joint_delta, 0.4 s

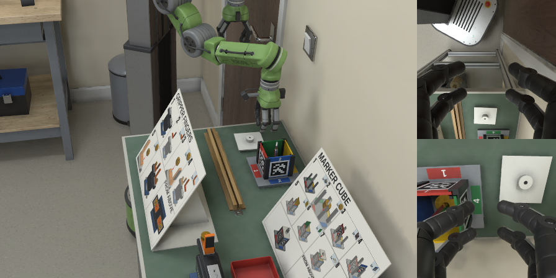R joints 25 -14 48 72 130 135 -14, 432 -360 930, 0 -1 -100, -48 88 -1, 25, tips 19 -21 147, 18 21 147, -18 21 147, -18 -21 146. L joints -58 -56 90 81 64 -153 -30, 227 -36 1041, 0 0 -100, 88 47 0, 49, tips 18 33 146, 18 -33 146, -18 -33 146, -18 33 146. Torso joints 826. Base. Camera 697 -1882 2025, -23 76 -60, 95 30 2

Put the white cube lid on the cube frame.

R483430489565512480537500t500500500i500500500m500500500r500500500 L500500499501500500500499t500500500i500500500m500500500r500500500
